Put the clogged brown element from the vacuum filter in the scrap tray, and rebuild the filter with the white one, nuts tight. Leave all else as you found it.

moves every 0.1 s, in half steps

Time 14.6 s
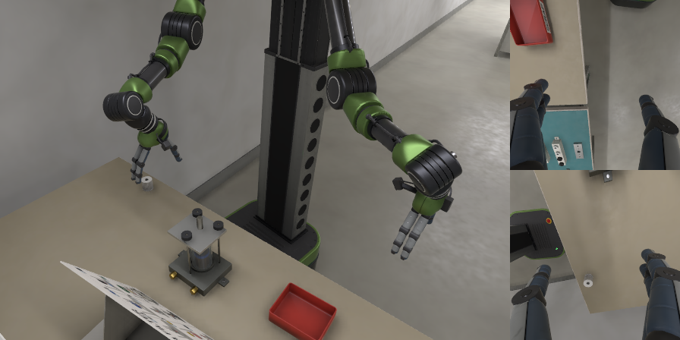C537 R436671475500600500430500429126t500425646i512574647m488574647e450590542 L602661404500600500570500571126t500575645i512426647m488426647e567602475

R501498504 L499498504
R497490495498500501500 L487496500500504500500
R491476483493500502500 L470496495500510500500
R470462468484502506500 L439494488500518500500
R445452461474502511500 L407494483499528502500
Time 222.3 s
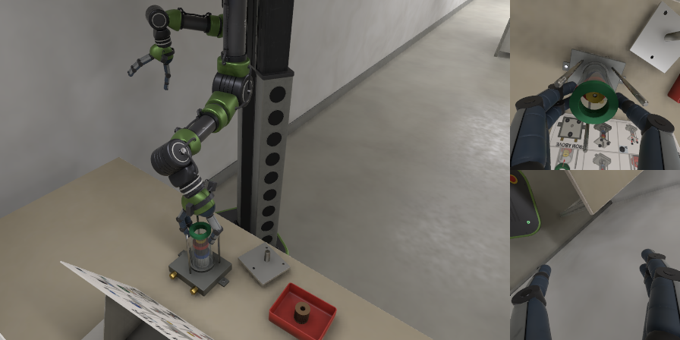C537 R404655597452585480421448467126t500425646i512574647m488574647e496606636 L472688425500600500588500453051t500534645i512466647m488467647e490622512

L500494500t500502500i500498500m500498500
L499468502t500503500i500496500m500496500
L501434502t500499500i500499500m500499500
L508402502t500504500i500495500m500495500
L522388502500504500500t500513500i500488500m500487500
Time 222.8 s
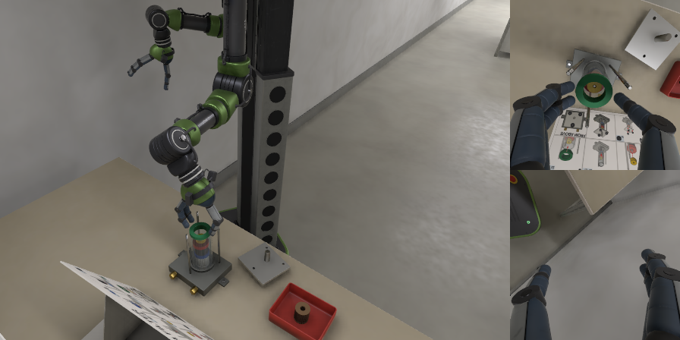C537 R404655597452585480421448467126t500425646i512574647m488574647e496606636 L473677425500600500588500453058t500537645i512462647m488463647e490622513

L557410504500514500500t500522501i500480500m500479500
L594442505500526500500t500527501i500474500m500474500
L624474505500534500500t500528500i500472499m500474499
L636490507501538498500m500484500
L640496506501538498500m500489499
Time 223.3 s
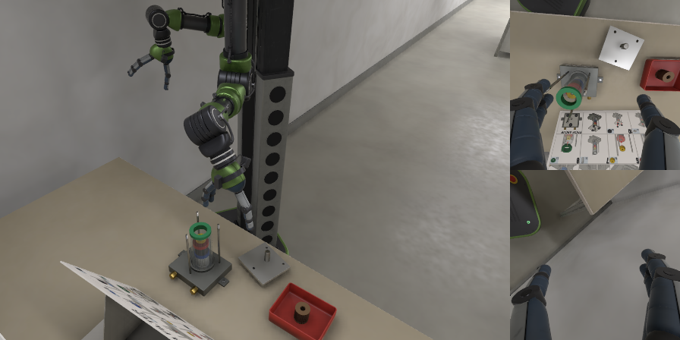C537 R404655597452585480421448467126t500425646i512574647m488574647e496606636 L494668426499600501577501436126t500573646i512427646m488430647e491622521

L638502508499538498500
L625522506498534499500
L605550504499530498500
L568586503
L535616502499510498500
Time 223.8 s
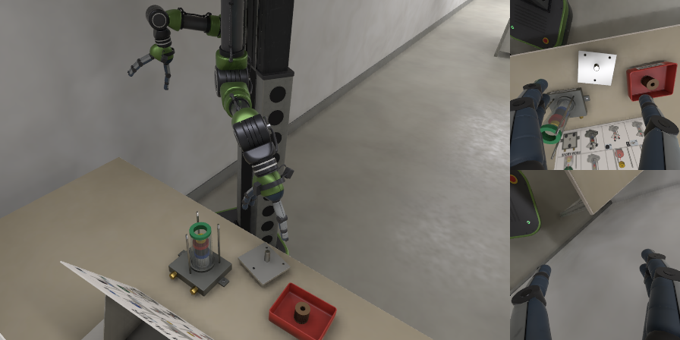C537 R404655597452585480421448467126t500425646i512574647m488574647e496606636 L516677427500600501562501421126t500575645i512426646m488426646e488622525

L510630501
L502628501
L499608502
L499584502
L498550501
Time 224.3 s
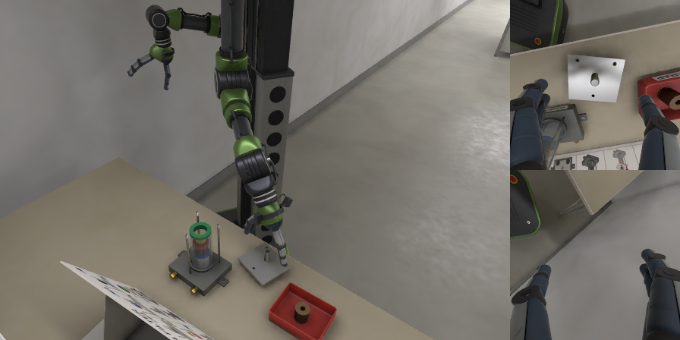C537 R404655597452585480421448467126t500425646i512574647m488574647e496606636 L517700427500600501561500421126t500575645i512426646m488426646e488622523

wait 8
L500500500
hold
hold
L498520499
L498542499
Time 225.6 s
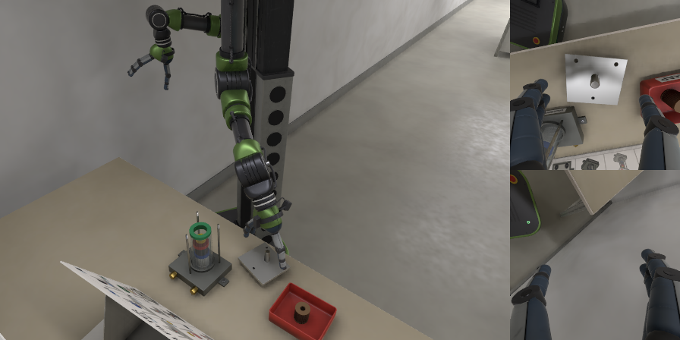C537 R404655597452585480421448467126t500425646i512574647m488574647e496606636 L516702427500600500561500421126t500575645i512426646m488426646e488622522

L498560501
L498564501
L498560501
L500552500t500496500i500505500m500505500
L500534500t500495500i500506500
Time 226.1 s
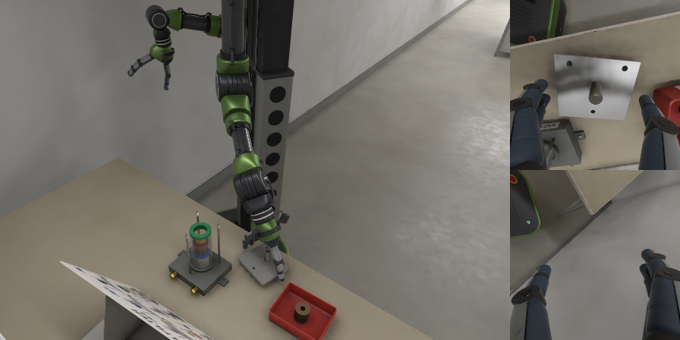C537 R404655597452585480421448467126t500425646i512574647m488574647e496606636 L516714427500600500561500421126t500574646i512427646m488427647e489622518

Lt500495500i500506500m500505500
Lt500496500i500505500m500505500
L500500500t500495500i500505500m500505500
Li500505500m500505500
Lt500496500i500502500m500505500
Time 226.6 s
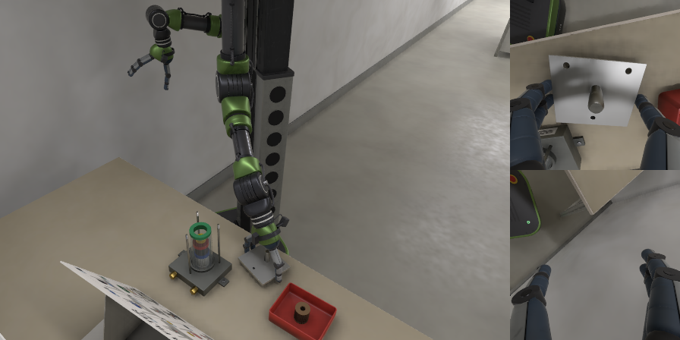C537 R404655597452585480421448467126t500425646i512574647m488574647e496606636 L516717427500600500561500421114t500566646i512435646m488435646e489622517

Lt500496501i500504501m500504501
Lt500484503i500513503m500512503
Lt500472503i500522503m500521503
Lt500469502i500525503m500525503
Lt500469501i500526502m500525502
Lm500526502
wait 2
L499482502
L499462502
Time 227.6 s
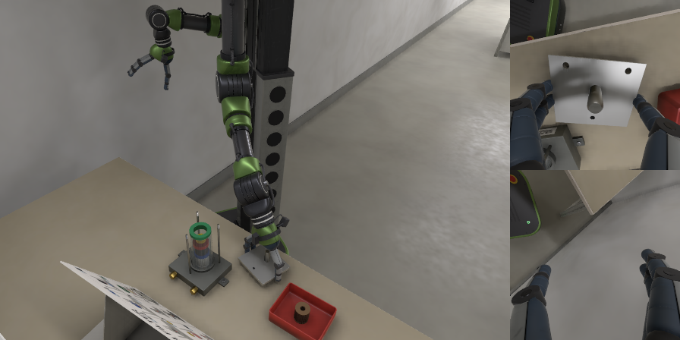C537 R404655597452585480421448467126t500425646i512574647m488574647e496606636 L516716427500600500561500421110t500563646i512436647m488436647e489622517

L499436502
L501416502
L501396502
L501378502
L499368502
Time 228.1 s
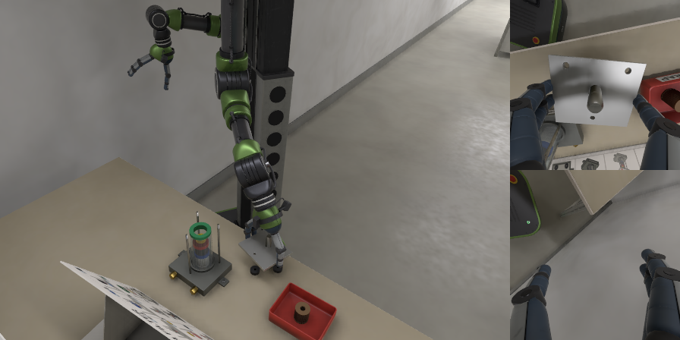C537 R404655597452585480421448467126t500425646i512574647m488574647e496606636 L516699427500600500561500421110t500563646i512436647m488436647e488622523

L498366501
L496366501
L485372500499498502500
L453400496499492502500
L414436493501486502500
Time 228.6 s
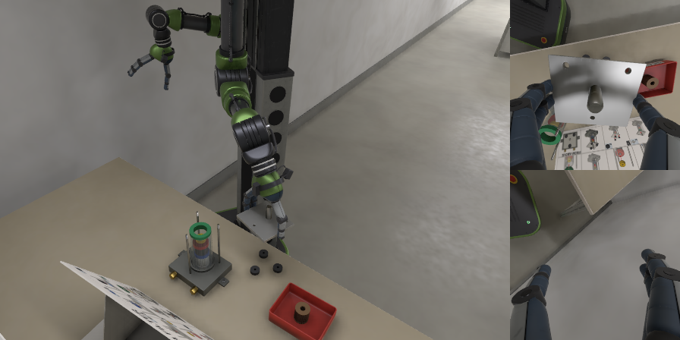C537 R404655597452585480421448467126t500425646i512574647m488574647e496606636 L514673427500600499562500422110t500563646i512436647m488436647e488621526

L386468491502480501500
L372486489500478500500
L368496488500478500500
L368500488500478500500
L372500489499478502500
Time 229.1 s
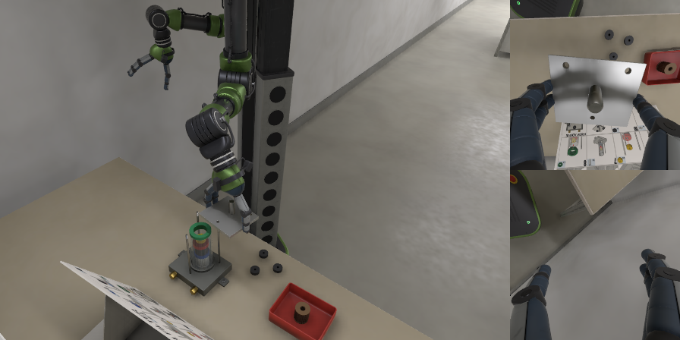C537 R404655597452585480421448467126t500425646i512574647m488574647e496606636 L488669424500600500573499432110t500563646i512436647m488436647e491622521

L382504490499480502500
L412518493501484502500
L445530496
L475528501
hold
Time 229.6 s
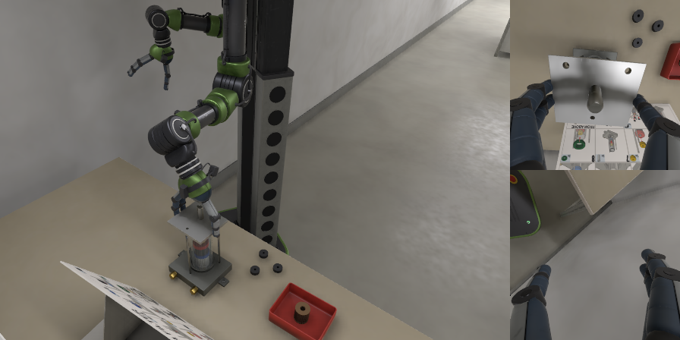C537 R404655597452585480421448467126t500425646i512574647m488574647e496606636 L471673422500600500580500440110t500563646i512436647m488436647e490622513

hold
hold
hold
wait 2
L499502502501500498500
L499504502
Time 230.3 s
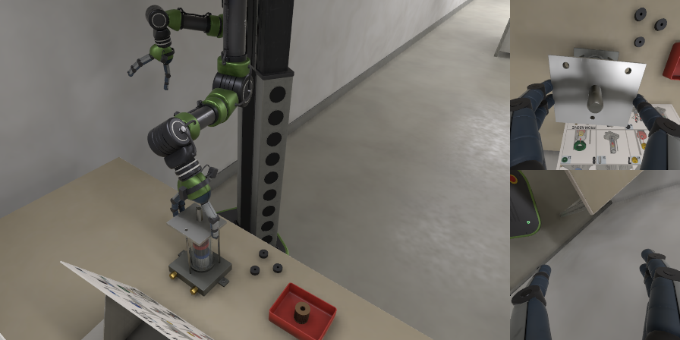C537 R404655597452585480421448467126t500425646i512574647m488574647e496606636 L471674422500600500580500440110t500563646i512436647m488436647e490622513

L499504502
L499502502
L499504502
L499506502
L502508501
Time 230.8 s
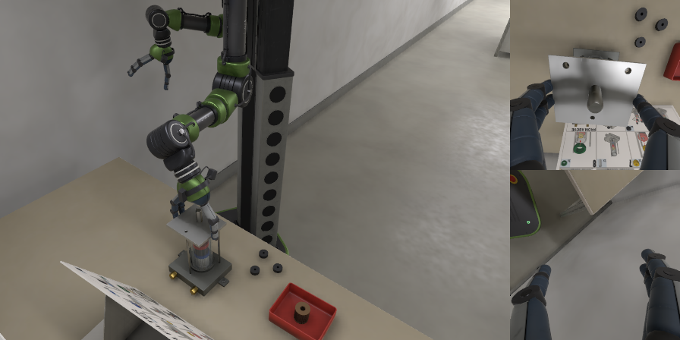C537 R404655597452585480421448467126t500425646i512574647m488574647e496606636 L471676422500600501580500440110t500563646i512436647m488436647e490622512

L502506501
L502504501
hold
hold
hold
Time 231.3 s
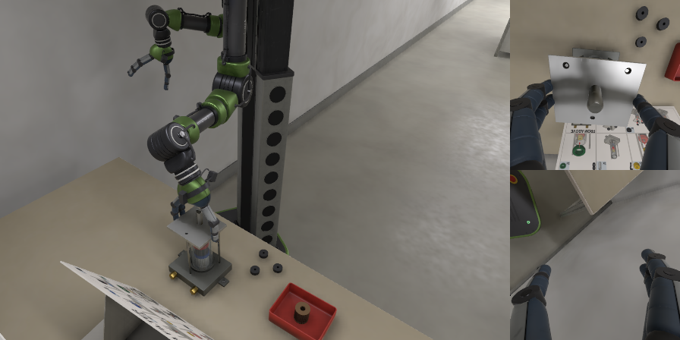C537 R404655597452585480421448467126t500425646i512574647m488574647e496606636 L471677422500600501580500440110t500563646i512436647m488436647e490622512

L499506502
L499514502
L496516499
L497510497
L501502496
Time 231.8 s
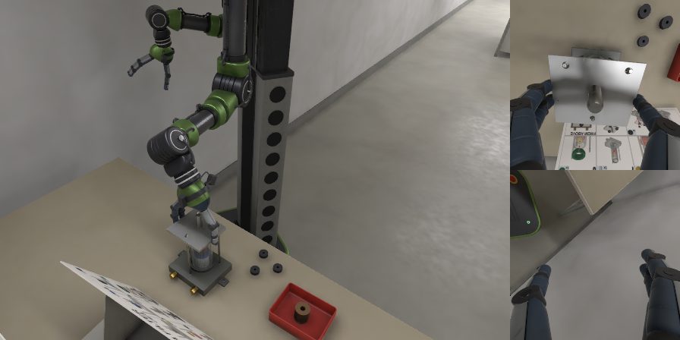C537 R404655597452585480421448467126t500425646i512574647m488574647e496606636 L470680422501600501580500440110t500563646i512436647m488436647e489622512

L507500498
L508500502
L506500508
L499500510
L493500508
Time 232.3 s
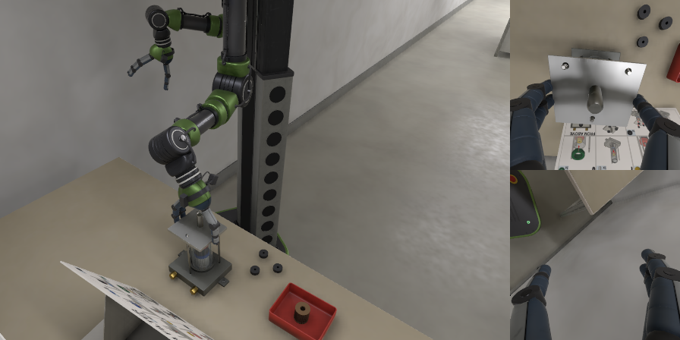C537 R404655597452585480421448467126t500425646i512574647m488574647e496606636 L471680422500600500580500440110t500563646i512436647m488436647e490622513

L493500502
L497500497
L501500496
L505502497
L506500502
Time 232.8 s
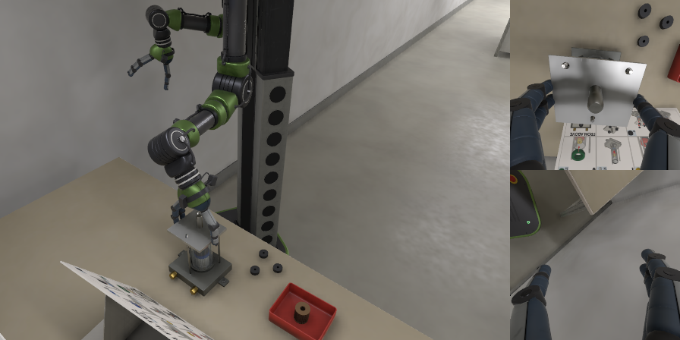C537 R404655597452585480421448467126t500425646i512574647m488574647e496606636 L471680422500600501580500440110t500563645i512436647m488436647e489622512

L505498506
L500496506
L496498505
L497500503
L500502500
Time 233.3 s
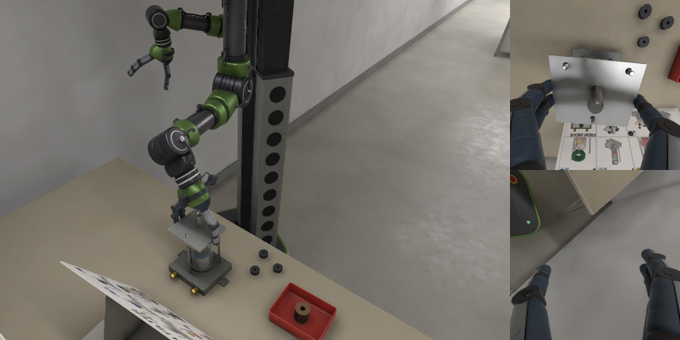C537 R404655597452585480421448467126t500425646i512574647m488574647e496606636 L471680422500600501580500440110t500563645i512436647m488437647e490622513

hold
L502502501
L502502501
L502504501
hold
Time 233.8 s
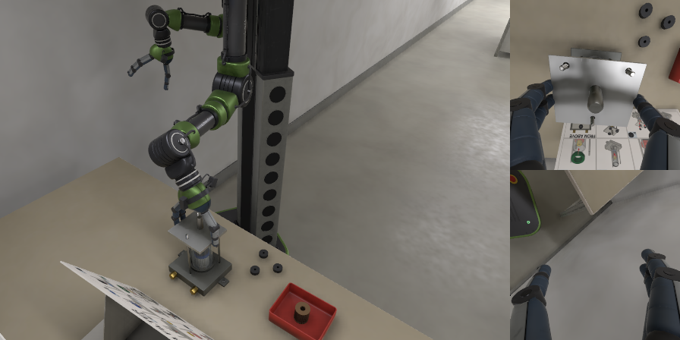C537 R404655597452585480421448467126t500425646i512574647m488574647e496606636 L471682422500600501580500440110t500563645i512436647m488436647e490622512

hold
L499498502
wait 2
L499500502t500485502i500513502m500512502
Lt500499500i500500501m500500501
Lt500501500i500498500m500498500
L501494502t500503500i500497500m500497500
L501468502t500504500i500497500m500497500
L503436503t500493502i500504501m500503501
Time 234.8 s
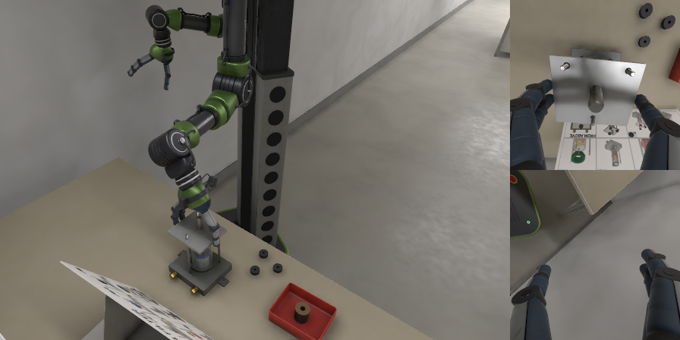C537 R404655597452585480421448467126t500425646i512574647m488574647e496606636 L471680422500600501580500440117t500567645i512433646m488433647e490622513

L517408505498504499500t500480503i500514503m500513503
L538402513500510500500t500469502i500523503m500523503
L574426524500518500500t500501499i500500499m500500499
L602458535500526500500t500503498i500502498m500501498
L623484541501530498500t500500497i500503497m500502497
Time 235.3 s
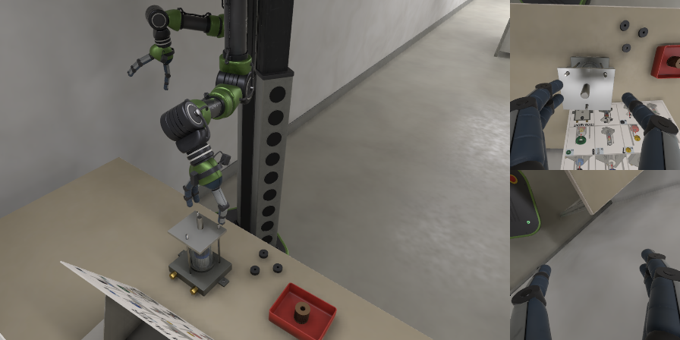C537 R404655597452585480421448467126t500425646i512574647m488574647e496606636 L480665425500600500574500433092t500553647i512444648m488443648e492622519

L631494543501532498500t500493498
L633498544498532499500t500490499i500510499m500509499
L631502543498532499500t500488500i500512500m500511500
L620522538498528499500t500487500i500513500m500512500
L603546533499524498500t500488500i500513500m500512500
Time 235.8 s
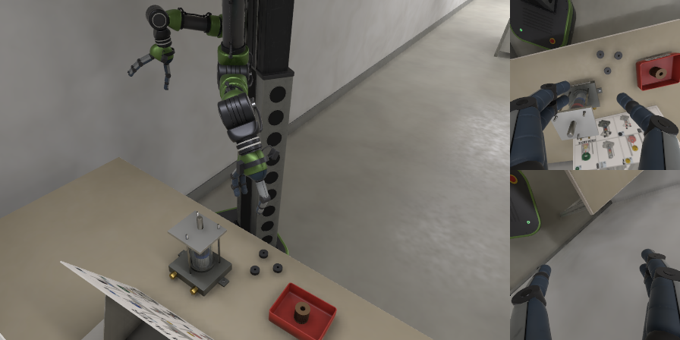C537 R404655597452585480421448467126t500425646i512574647m488574647e496606636 L507665434499600500557501418063t500539645i512459646m488457647e488620534

L568582522499516498500t500489500i500512500m500512500
L536612511t500495500i500511500m500512500
L512630503t500495500i500505500m500510500
L502636501t500498500i500505500m500505500
L500634500t500495499i500504499m500503499
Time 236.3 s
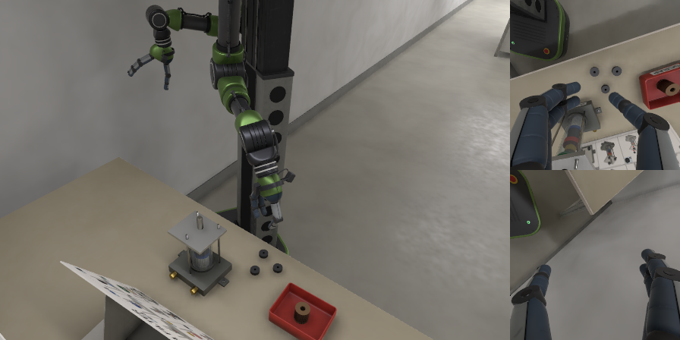C537 R404655597452585480421448467126t500425646i512574647m488574647e496606636 L516687437500600500551500414040t500528645i512471646m488472647e484620535

L499626502t500485496i500512498m500510498
L499606502t500497500i500502500m500503500
L499580502t500504501i500498501m500500501
L499548502
L500522500t500505501
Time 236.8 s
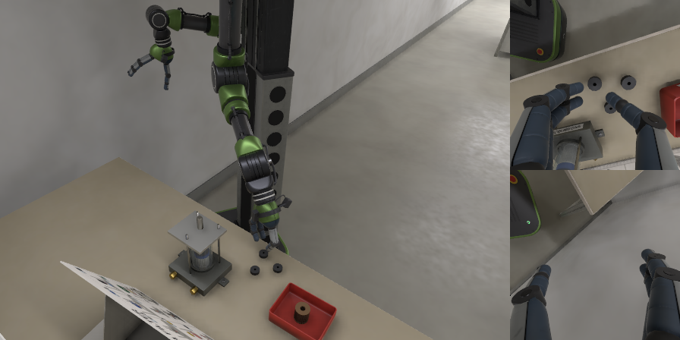C537 R404655597452585480421448467126t500425646i512574647m488574647e496606636 L516708437500600500551500414034t500526645i512475646m488475647e485621530

hold
hold
hold
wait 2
L500522500
L500542500
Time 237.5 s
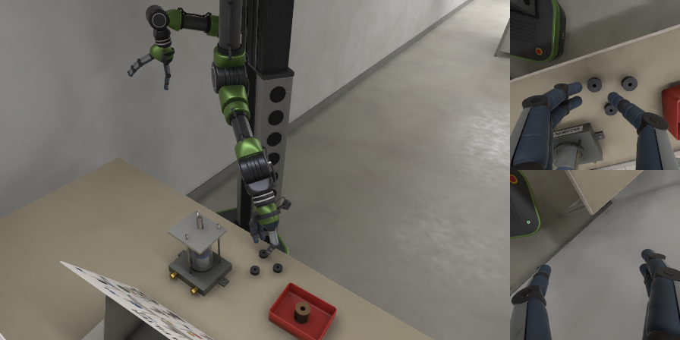C537 R404655597452585480421448467126t500425646i512574647m488574647e496606636 L516709437500600499551499414036t500527645i512474647m488474647e485621530

L500556500
L499554502500502500500t500496500i500504500m500505500
L500536500t500495500i500505500m500506500
Li500505500
Lt500495500i500505500m500506500
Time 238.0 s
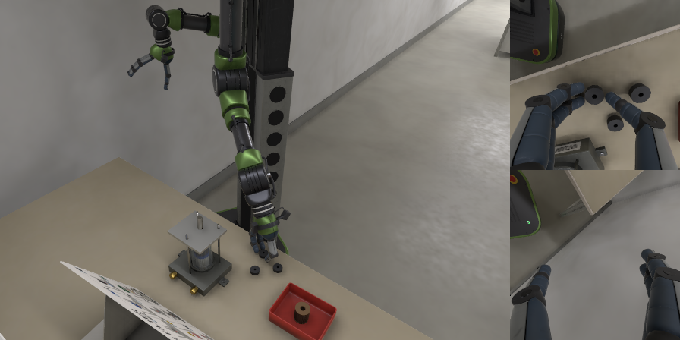C537 R404655597452585480421448467126t500425646i512574647m488574647e496606636 L516718437500600500551500414028t500523645i512477647m488479647e486621526

L499500502t500495500i500505500m500506500
Li500505500m500506500
Lt500498500i500505500m500506500
Li500501499m500502499
L500500500t500492497i500504498m500506497
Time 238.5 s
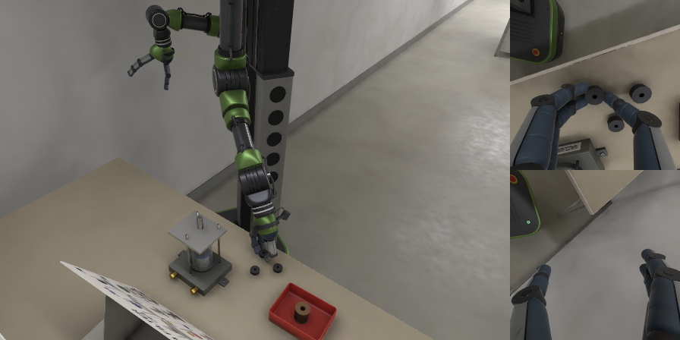C537 R404655597452585480421448467126t500425646i512574647m488574647e496606636 L516718437500600500550499414021t500521646i512482647m488484648e486621526

Lt500486495i500509497m500510496
Lt500483493i500512496m500513495
hold
Li500512496
L500488500
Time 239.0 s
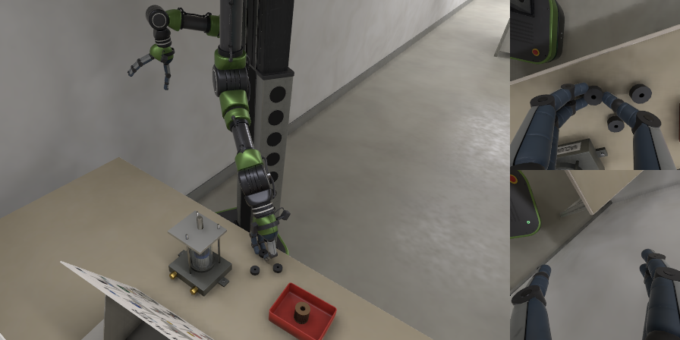C537 R404655597452585480421448467126t500425646i512574647m488574647e496606636 L516719437500600500550500414018t500518644i512482646m488484647e486621526

L500468500m500514495
L499442502
L499420502
L499400502
L500384500
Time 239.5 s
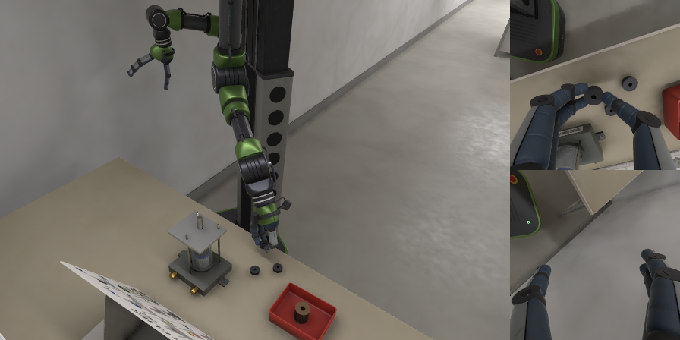C537 R404655597452585480421448467126t500425646i512574647m488574647e496606636 L516707437500600499551499414018t500518644i512482646m488484647e485621531

L500376500
L500370500
L500370500
L499370502
L488378498502498501500
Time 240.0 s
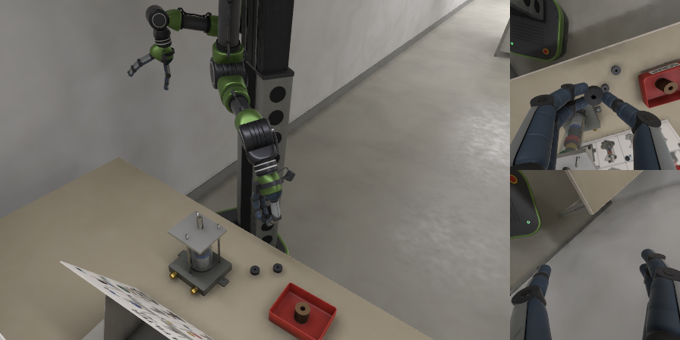C537 R404655597452585480421448467126t500425646i512574647m488574647e496606636 L516680437500600499550499414018t500518644i512482646m488484647e484619536

L470388489502496501500
L442414478502492501500
L414450466502490501500
L393480460500488500500
L382494454499486502500
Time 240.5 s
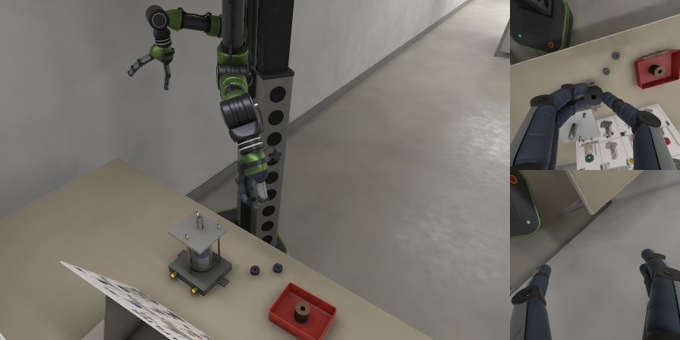C537 R404655597452585480421448467126t500425646i512574647m488574647e496606636 L504664432501600500555500416018t500518644i512482646m488484647e489620533

L388508456499486502500
L403522463499488502500
L429538473
L458548486
L481544494
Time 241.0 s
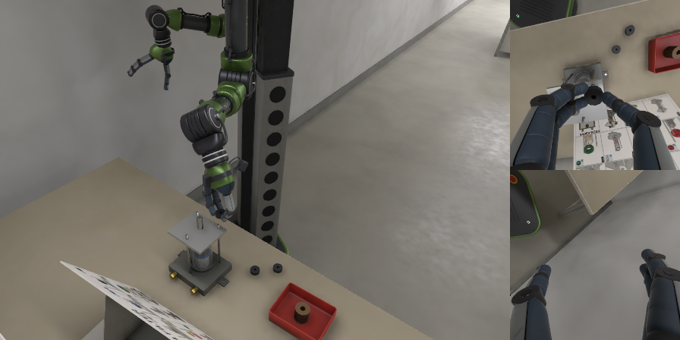C537 R404655597452585480421448467126t500425646i512574647m488574647e496606636 L485669425501600500561499421018t500518644i512482646m488484647e492622523

hold
hold
hold
L502500501500498500500
hold
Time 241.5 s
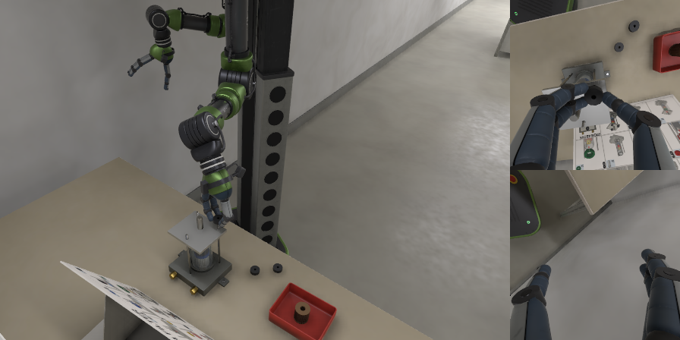C537 R404655597452585480421448467126t500425646i512574647m488574647e496606636 L485673425500600500561500421018t500518644i512482646m488484647e492622523

hold
hold
L499504502
L500508500t500486495i500513495
L500510500
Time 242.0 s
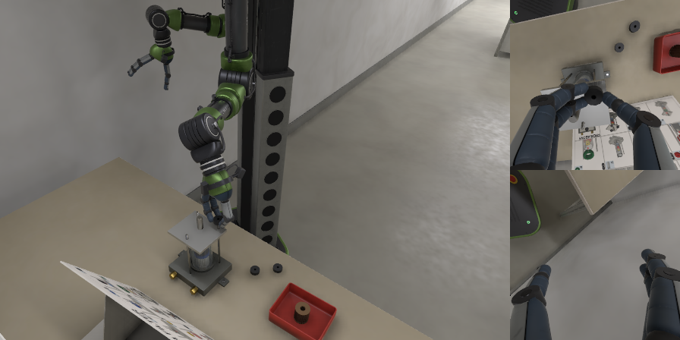C537 R404655597452585480421448467126t500425646i512574647m488574647e496606636 L485674424500600500562500421018t500518645i512482646m488484647e492622523

L502508499
L502506501
L501504504
hold
L497502503
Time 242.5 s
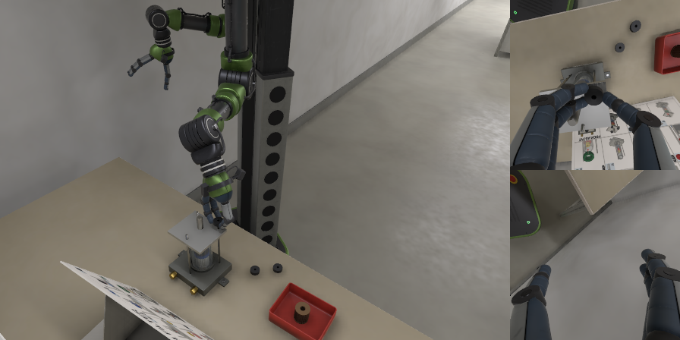C537 R404655597452585480421448467126t500425646i512574647m488574647e496606636 L485675425500600500562500421018t500518645i512483646m488484647e492622523

L496502499
L499502498
hold
L504500499
L504502501
